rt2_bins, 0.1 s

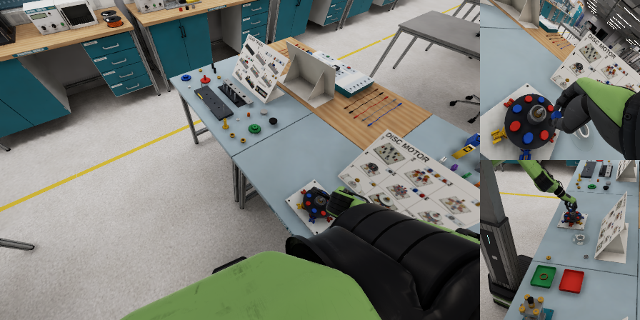R 228 -471 129, 0 -2 -100, 32 -95 2, 12, tips 15 32 124, 24 59 125, 7 57 125, -10 43 56. Base. Head -22 56. Camera 116 -27 839, 52 -21 -83, -38 -93 0

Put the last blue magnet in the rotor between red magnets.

0 126 124 127 127 128 123 255 128 128 128 128 128 128 128 128 128 128 128 128 128 128 128 128 128
